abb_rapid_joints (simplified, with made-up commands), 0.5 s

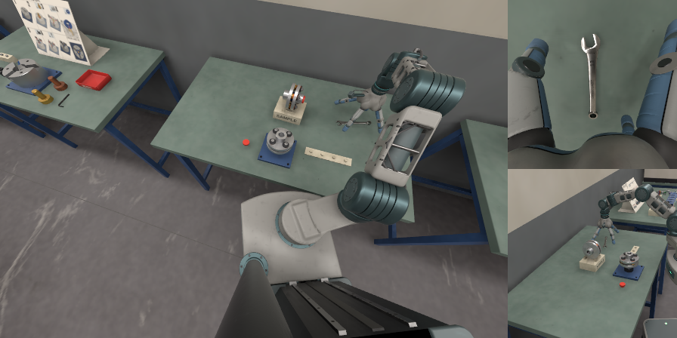R joints 79 -51 47 69 0 64 24, 525 -389 40, 0 0 -100, 62 -79 0, 160, tips 0 -93 158, 122 0 140, 0 93 158, -122 0 140. Torso joints 585. Base. Camera 0 158 684, 42 -4 -91, -9 -100 0
MoveAbsJ [79.1,-51.5,47.4,69.2,-0.1,63.6,24.4], v10, fine, tool0;
g_MoveTo 160.4;
Set_thumb [0.0,-93.1,157.6];
Set_index [122.0,0.0,140.0];
Set_middle [0.0,93.3,157.6];
Set_ring [-121.6,0.0,140.2];
Set_torso [584.7];
Set_base [0.0,0.0,0.0];

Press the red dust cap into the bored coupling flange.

MoveAbsJ [76.6,-50.1,37.8,69.1,-0.1,73.0,28.4], v200, fine, tool0;
g_MoveTo 126.3;
Set_thumb [0.0,-70.6,157.3];
Set_index [123.5,0.0,138.7];
Set_middle [0.0,71.9,157.5];
Set_ring [-123.3,0.0,138.8];
